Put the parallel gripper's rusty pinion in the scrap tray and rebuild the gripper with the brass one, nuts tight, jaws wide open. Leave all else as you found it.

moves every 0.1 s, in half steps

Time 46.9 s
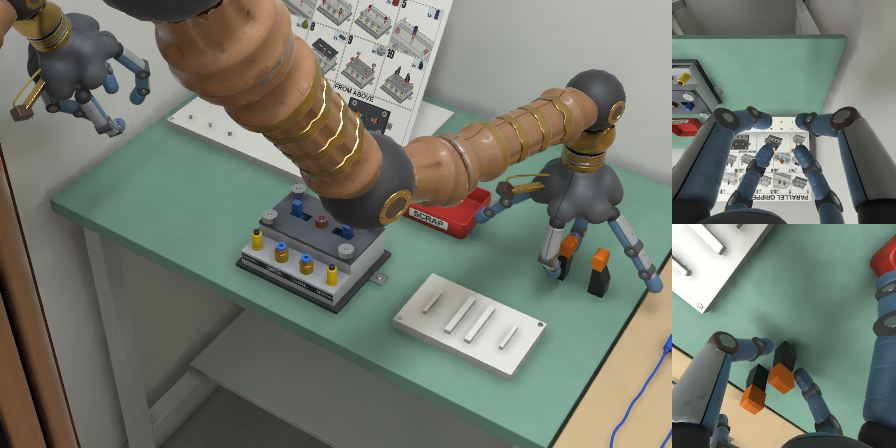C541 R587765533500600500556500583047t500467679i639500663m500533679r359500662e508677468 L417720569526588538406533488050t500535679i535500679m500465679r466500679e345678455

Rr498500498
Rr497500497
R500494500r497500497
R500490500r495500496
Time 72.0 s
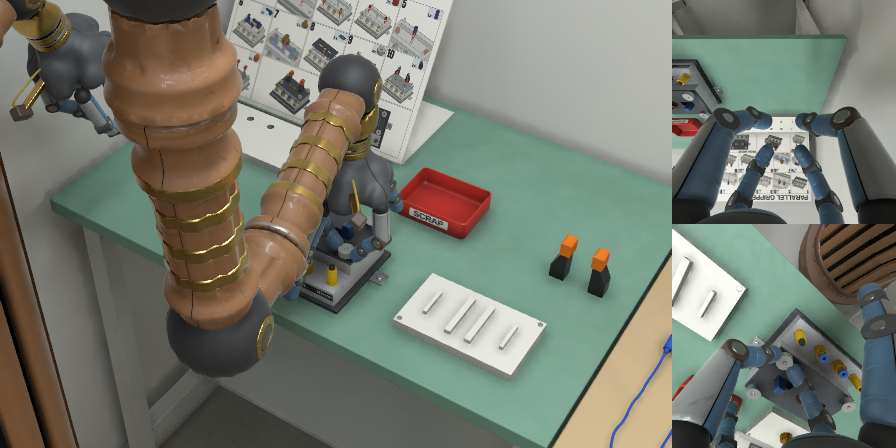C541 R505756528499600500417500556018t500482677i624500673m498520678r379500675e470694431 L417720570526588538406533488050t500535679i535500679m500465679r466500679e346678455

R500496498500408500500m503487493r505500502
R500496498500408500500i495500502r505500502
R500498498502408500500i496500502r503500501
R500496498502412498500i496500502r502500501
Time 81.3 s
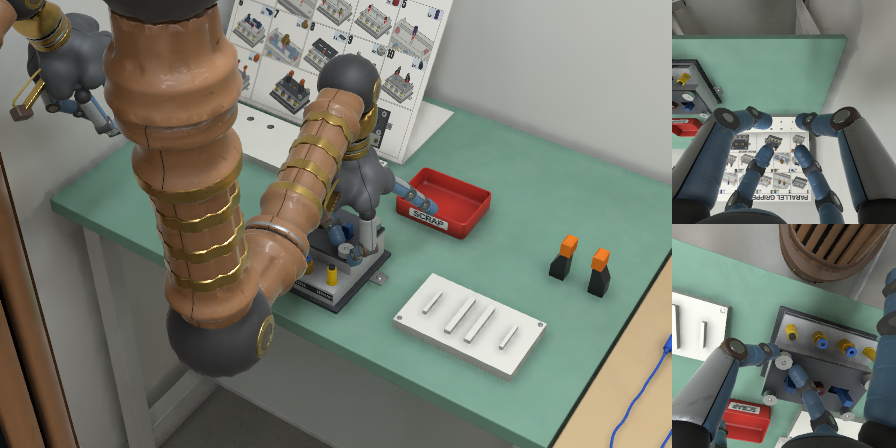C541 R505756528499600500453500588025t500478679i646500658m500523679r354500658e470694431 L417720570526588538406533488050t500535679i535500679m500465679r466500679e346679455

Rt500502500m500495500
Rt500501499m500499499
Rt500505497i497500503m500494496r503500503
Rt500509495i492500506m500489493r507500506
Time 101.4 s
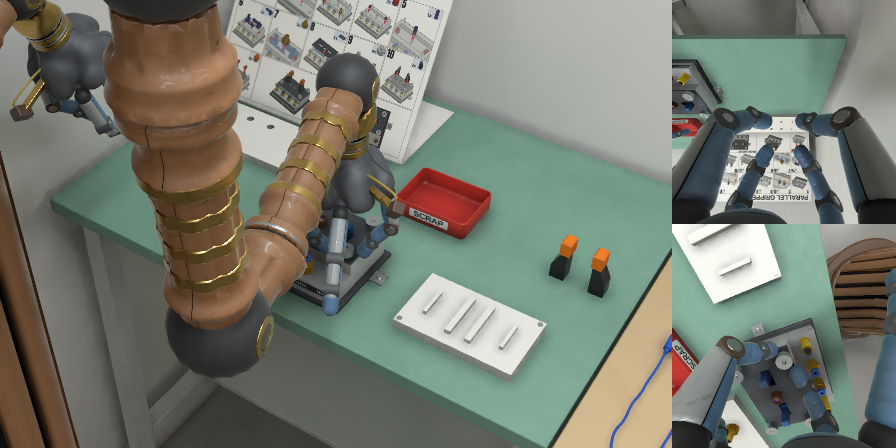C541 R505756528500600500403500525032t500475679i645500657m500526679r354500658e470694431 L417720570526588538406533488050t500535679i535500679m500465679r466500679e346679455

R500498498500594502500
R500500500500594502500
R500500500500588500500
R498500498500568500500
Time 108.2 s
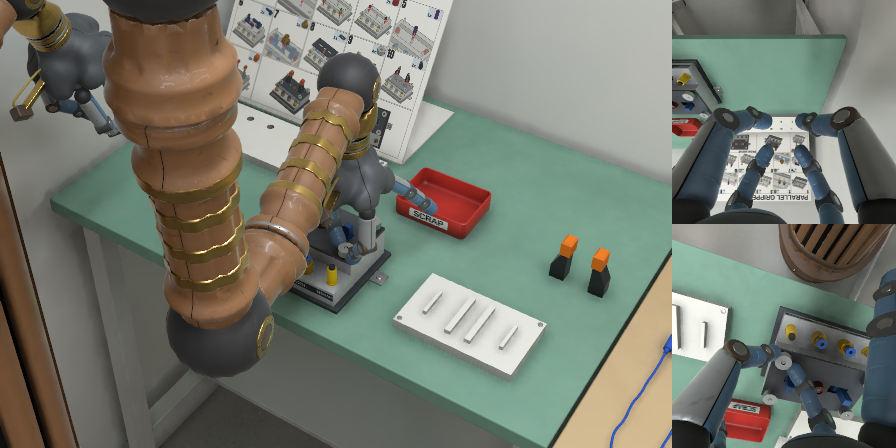C541 R504756528499600500453500588020t500480679i643500661m500520679r355500658e470694431 L417720570526588538406533488050t500535679i535500679m500465679r466500679e346679455

Rt500509494i495500504m500485491r508500506
Ri493500506r508500506
Rt500509495i494500504r508500506
R500498498t500509496i495500503m501486493r508500505
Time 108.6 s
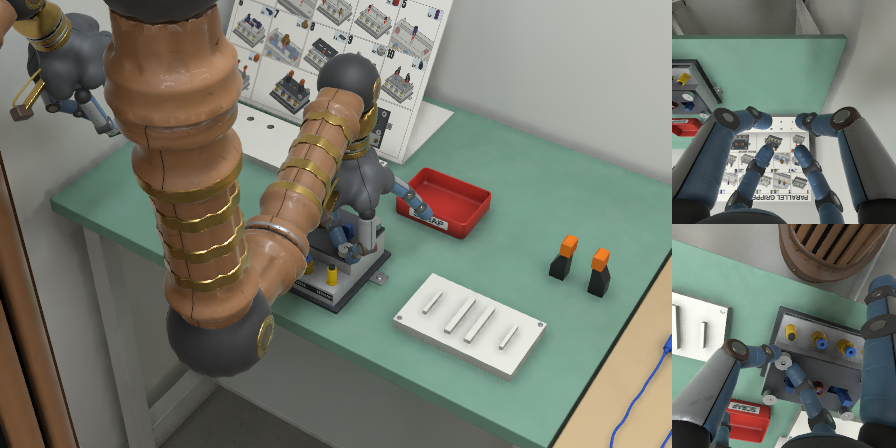C541 R504756528499600500453500588018t500481678i634500668m499518678r363500665e470694431 L417720570526588538406533488050t500535679i535500679m500465679r466500679e346679455

Ri496500503r508500505
R500498498500498500500i492500505r508500505
R500498498500484500500i493500504r508500505
R500498498502462500500i498500501r508500505
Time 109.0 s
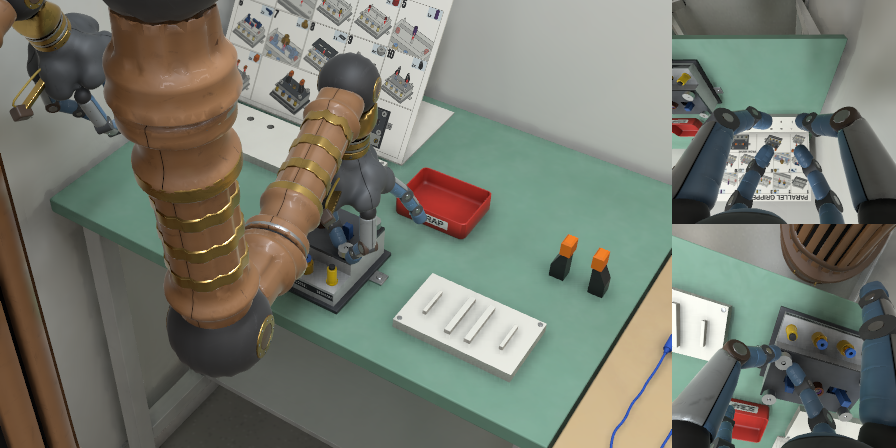C541 R505756528499600499449500586018t500481678i625500673m500519678r373500671e470694431 L417720570526588538406533488050t500535679i535500679m500465679r466500679e346679455

R500498498502438500500i497500501r509500504
R500498498500418500500i496500502r508500504
R500496498500406498500
R500496498500404498500i495500502m500486492r503500502
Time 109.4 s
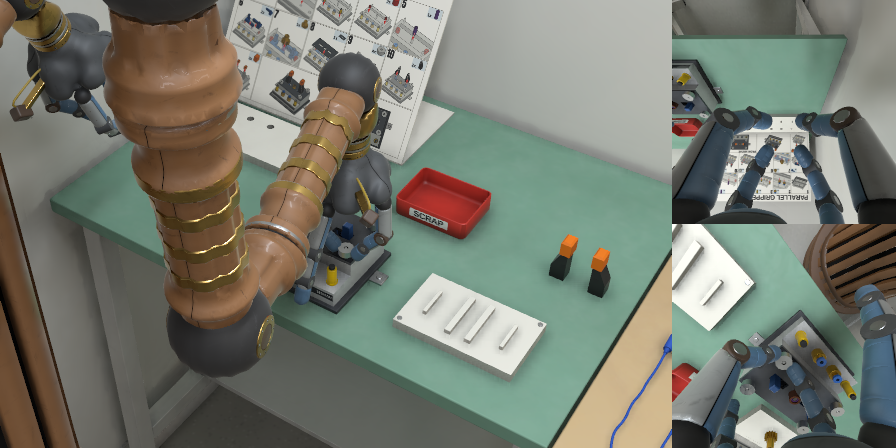C541 R505756528499600500410500543018t500481678i622500674m500519679r383500676e470694431 L417720570526588538406533488050t500535679i535500679m500465679r466500679e346679455

R500498498500406500500
R500496498500406500500
R500496498502422500500i497500501
R500496500502442500500
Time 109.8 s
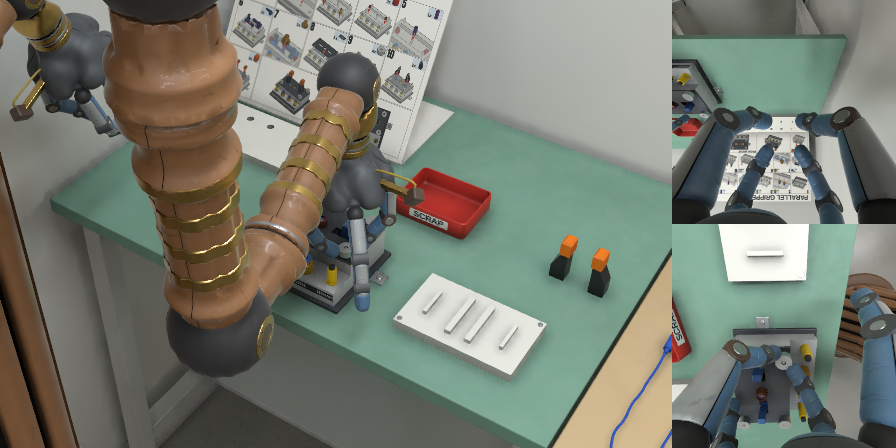C541 R505756528500600500403499477018t500481678i618500676m500519678r384500677e470694431 L417720570526588538406533488050t500535679i535500679m500465679r466500679e346679455

R500496500500466500500
hold
hold
Rt500507496m500488493
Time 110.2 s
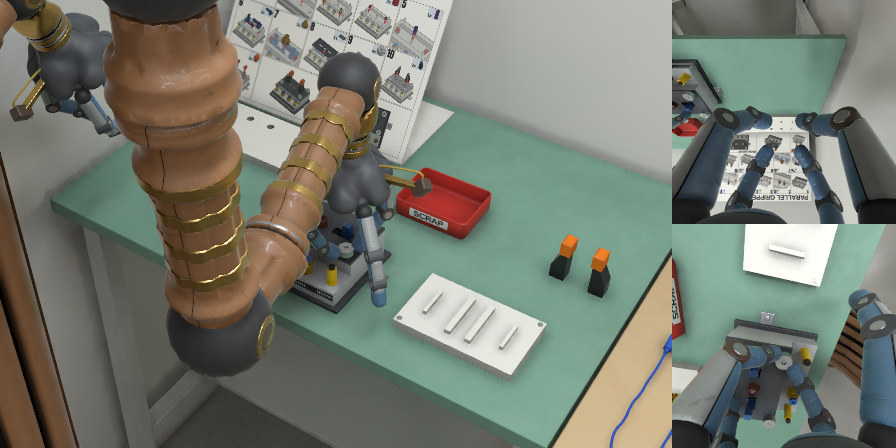C541 R505755528499600499407499462018t500481678i616500677m500519679r384500677e470694431 L417720570526588538406533488050t500535679i535500679m500465679r466500679e346679455

Rt500503498m500495497
Rt500499500m500501500
Rt500499500
R498498498t500498500m500501500
Rt500498500m500501499
Rt500496500m500504499
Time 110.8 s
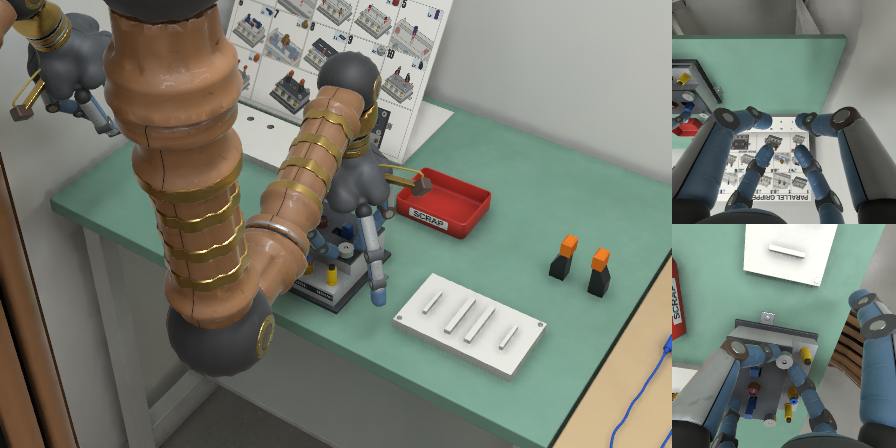C541 R505755528500600500407499463023t500479678i616500677m500521679r384500677e470694431 L417720570526588538406533488050t500535679i535500679m500465679r466500679e346679455

hold
Ri511500494r489500494
Rt500498501i520500489m500502501r481500490
Ri520500488r480500488
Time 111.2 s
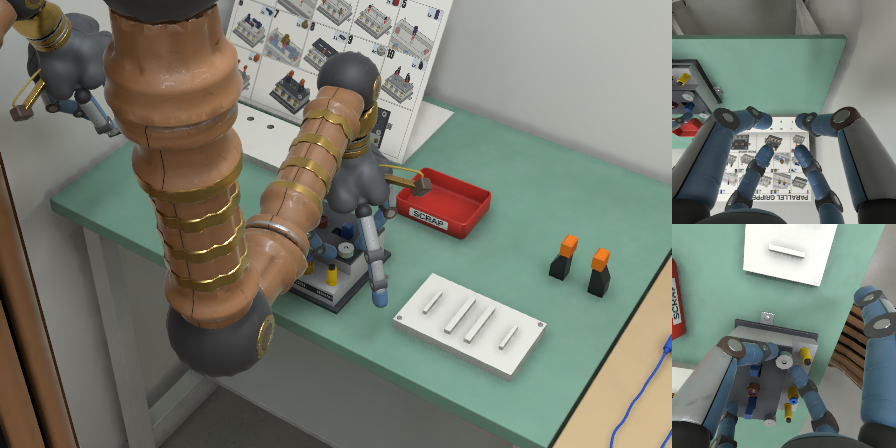C541 R505755528500600499407499463030t500476678i626500672m500525678r374500672e470694431 L417720570526588538406533488050t500535679i535500679m500465679r466500679e346679455

Ri518500488r484500489
Ri512500491r490500491
R500498498500516500500r489500490
R500498498500538500500i503500497r491500492
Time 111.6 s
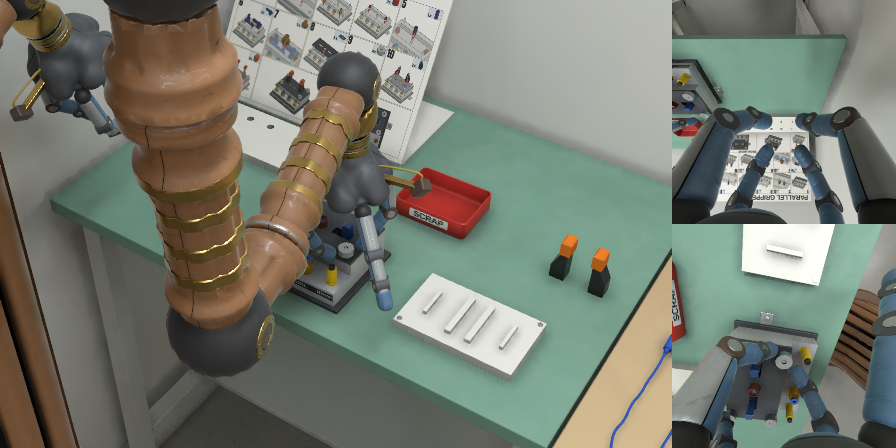C541 R505755528500600499405499467032t500475679i644500659m500526679r362500664e470694431 L417720570526588538406533488050t500535679i535500679m500465679r466500679e346679455

R498500498500562500500i502500498r493500494
R498500498500584500500r494500495
R498500498500592500500r497500497
R500500498500594500500r496500497
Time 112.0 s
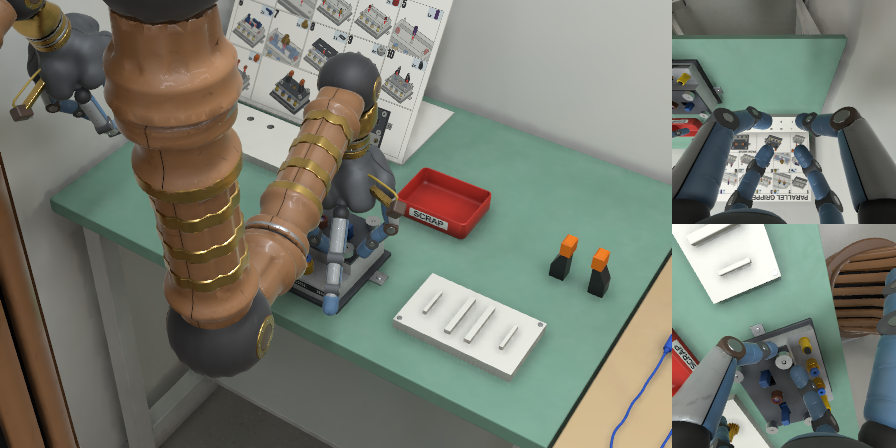C541 R505755528499600500403499525032t500475679i646500658m500526679r356500659e470694431 L417720570526588538406533488050t500535679i535500679m500465679r466500679e346679455

R500500498500596500500r498500498
R500500500500594500500
R498500500500578500500
R498500498500558500500r498500498
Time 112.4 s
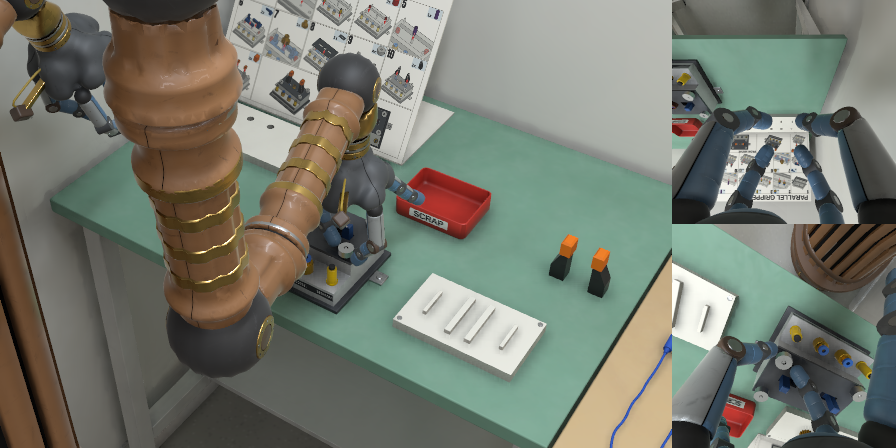C541 R505756528499600500441500581032t500475679i646500658m500526679r356500660e470694431 L417720570526588538406533488050t500535679i535500679m500465679r466500679e346679455

R500498496500532500500r497500497
R500498498
hold
hold
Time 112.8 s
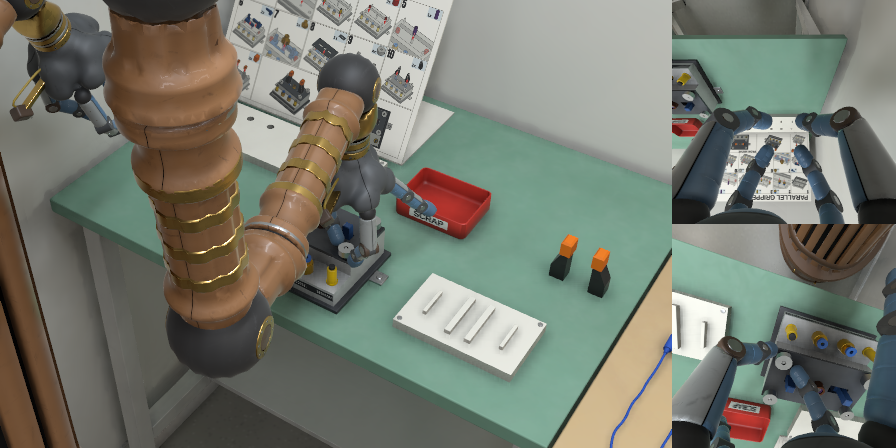C541 R505756528499600500453500588032t500475679i646500658m500526679r357500660e470694431 L417720570526588538406533488050t500535679i535500679m500465679r466500679e346679455

R500498498500500500500t500502500m500498500r497500497
Rt500506500m500494500
hold
R498500498t500505500m500494500r497500497
Rt500503499i499500500m500495498
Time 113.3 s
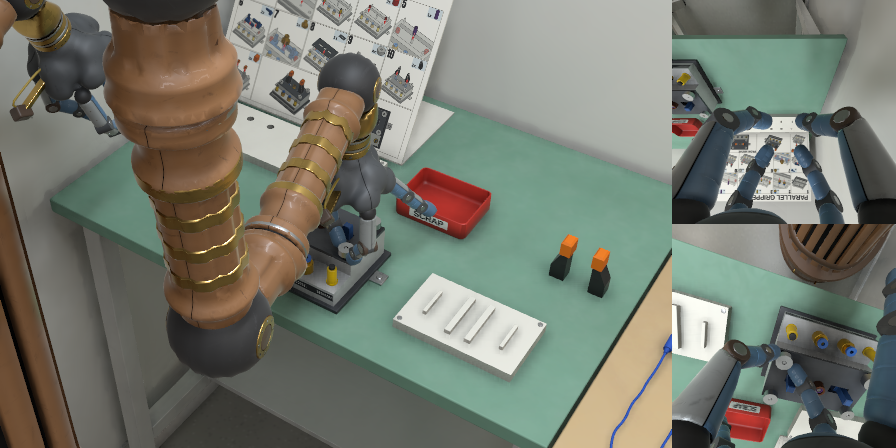C541 R505756528499600500453500588021t500480680i646500658m500520680r358500661e470694431 L417720570526588538406533488050t500535679i535500679m500465679r466500679e346679455

Rt500506496i495500504m500491495r500500499
Rt500509494i492500506m500487492r504500503
Rt500509495i492500506r507500505
Rt500509495i492500506m500487493r506500504
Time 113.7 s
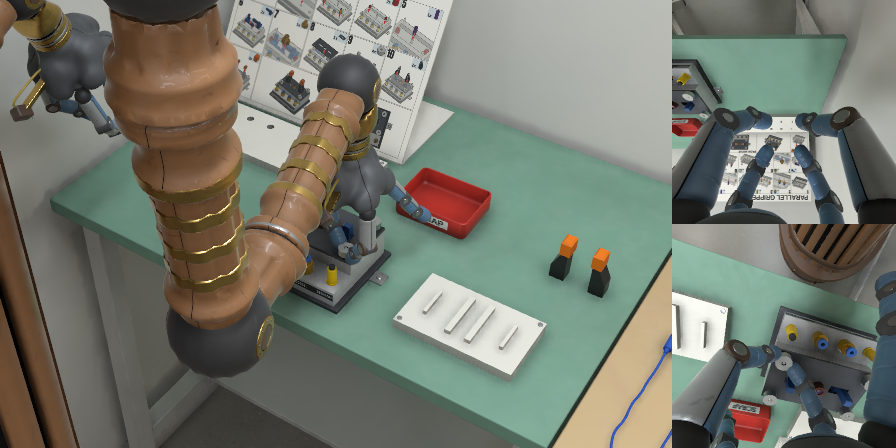C541 R505756528499600500453500588018t500481678i637500664m500519678r368500669e470694431 L417720570526588538406533488050t500535679i535500679m500465679r466500679e346679455

Ri492500505r503500502
Ri492500505r501500500
R498496498500484500500i492500505
R498496498500462500500
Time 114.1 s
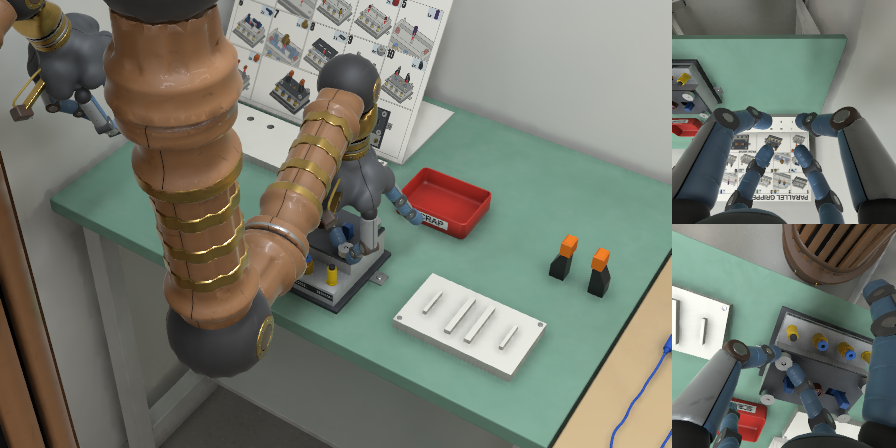C541 R505756528499600500445500584018t500481678i628500670m499519678r376500674e470694431 L417720570526588538406533488050t500535679i535500679m500465679r466500679e346679455

R500496498500438500500i494500504
R500494498500418500500i494500504m502488493r495500497
R500494500502406500500i493500504
R500496500502404500500i493500504
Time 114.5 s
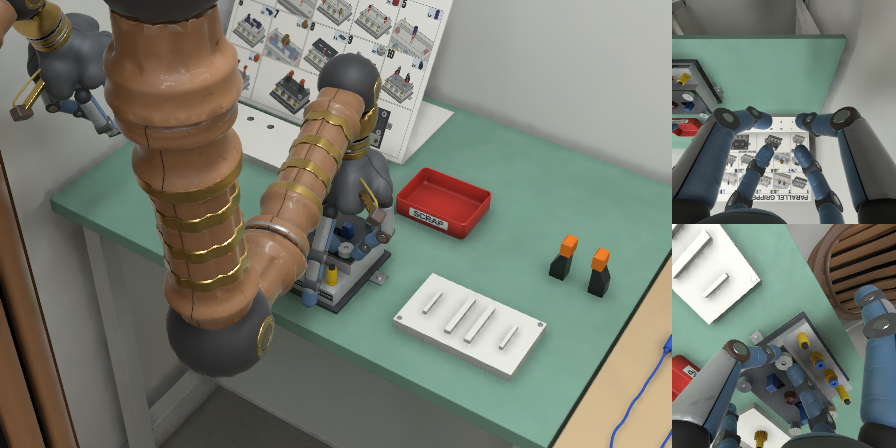C541 R505756528499600500406499535018t500481678i621500674m499519678r373500672e470694431 L417720570526588538406533488050t500535679i535500679m500465679r466500679e346679455

R498496498500406500500i493500503m502487493
R498494498500406498500
R498494498500420498500
R498494498500442500500
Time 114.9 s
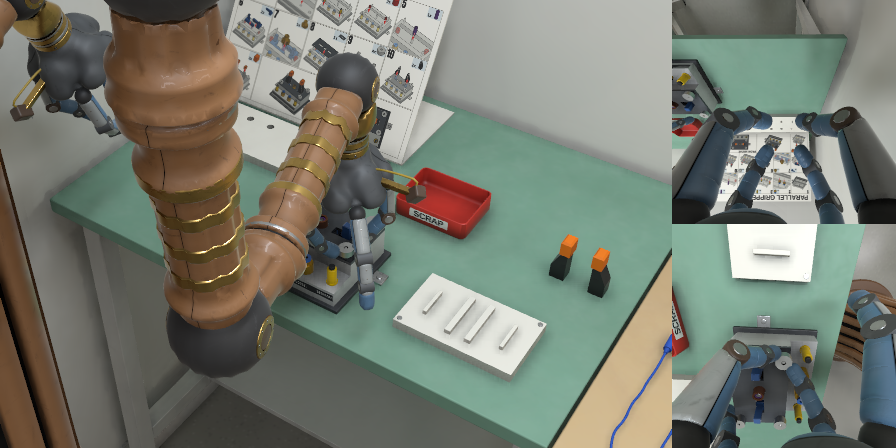C541 R505756528500600499404500471018t500481678i615500677m499519678r372500672e470695431 L417720570526588538406533488050t500535679i535500679m500465679r466500679e346679455

R500494498500468500500
hold
R498496498
hold
Rt500508496m502489494
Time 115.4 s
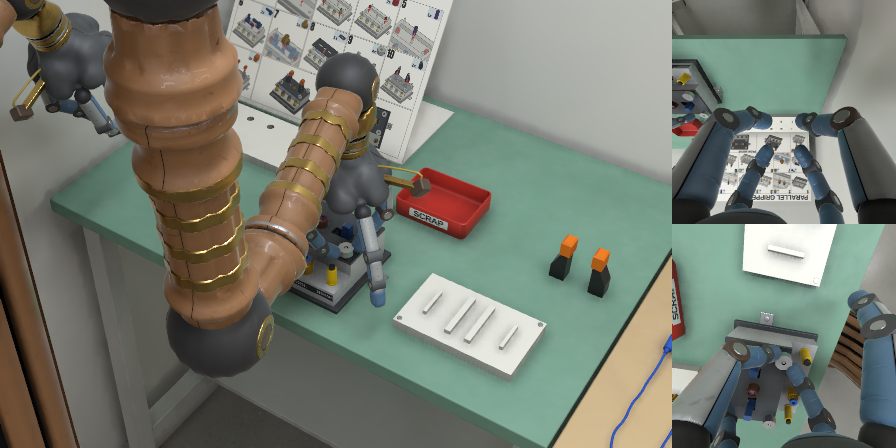C541 R505756528500600499407500463018t500481678i615500677m500519678r372500672e470694431 L417720570526588538406533488050t500535679i535500679m500465679r466500679e346678455

Rt500503499m501495498
Rt500499500m500501500
Rm500501500
Rt500499499m500502499
Rt500498499m500502499
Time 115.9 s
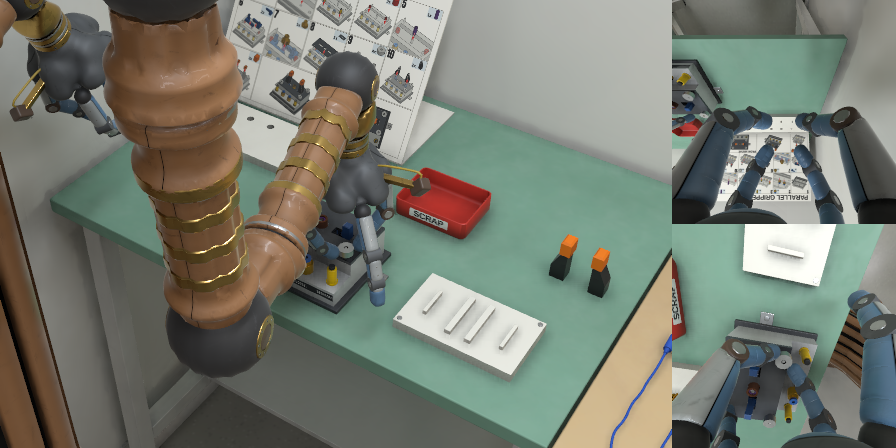C541 R505755528500600499407500463022t500479679i615500677m500520678r372500672e470694431 L417720570526588538406533488050t500535679i535500679m500465679r466500679e346678455

Rt500496500i502500499m500504500r499500499
hold
Ri514500493m500503501r493500495
Rt500499500i517500491r489500493
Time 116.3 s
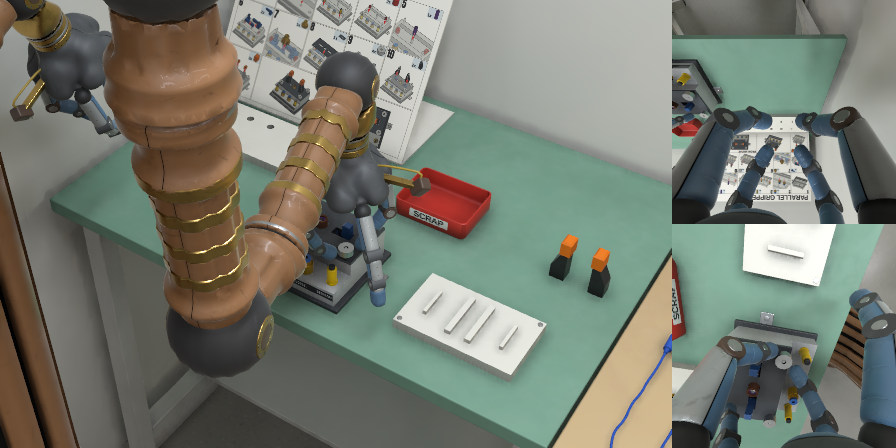C541 R505755528500600499407500463029t500475679i617500676m500524678r374500673e470694431 L417720570526588538406533488050t500535679i535500679m500465679r466500679e346679455

Ri520500488r482500487
R500498498502516500500i517500488m500501500r488500490
R500498498502536500500i512500491r490500492
R500500498500562500500i508500494
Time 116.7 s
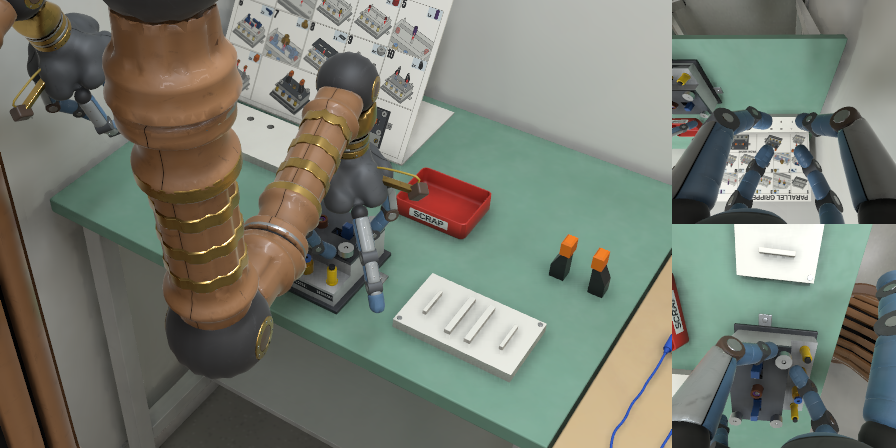C541 R505755528500600500403500476030t500475678i642500661m500525679r357500660e470695431 L417720570526588538406533488050t500535679i535500679m500465679r466500679e346679455

R500500498500584500500
R498500498500592500500r499500499
R498500498500594502500
R500500500500596502500
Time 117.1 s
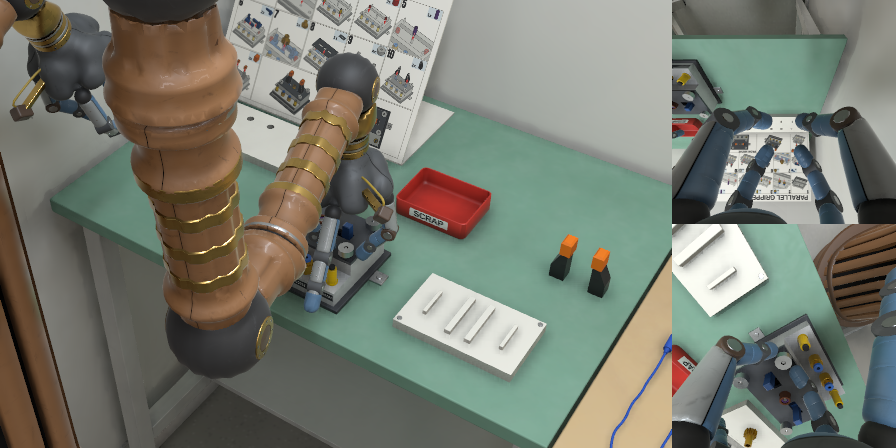C541 R505755528500600500409500542031t500475678i646500658m500525679r354500658e470695431 L417720570526588538406533488050t500535679i535500679m500465679r466500679e346679455

R500500500500594500500
R498500498500578500500i500500499
R498500498500558500500
R500498498500532500500i501500499
